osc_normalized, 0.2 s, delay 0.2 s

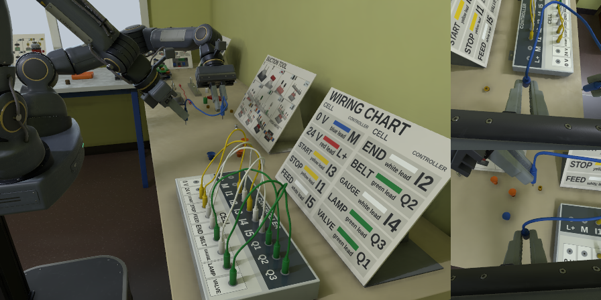R 480 -107 979, 62 16 -77, 24 -97 0, 11. L 595 -87 985, 2 -64 -77, -100 -4 0, 11. Base. Camera 384 -966 1267, 22 88 -42, 97 -25 0

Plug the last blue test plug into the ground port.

[0.000, 0.000, 0.000, 0.000, 0.000, 0.000, 0.99, 0.000, 0.000, 0.000, 0.000, 0.000, 0.000, 0.99, -0.023, -0.189, 0.000]
